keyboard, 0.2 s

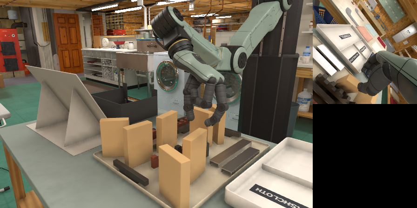R 109 195 544, -12 98 -15, 76 -1 -65, 37, tips 20 27 149, 30 83 150, 8 84 150, -14 48 80. Base. Camera 370, 0 28 96, 100 2 0

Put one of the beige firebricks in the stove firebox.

> a12 f14 w2 q2 thumb 0 1 0 ring 1 0 0
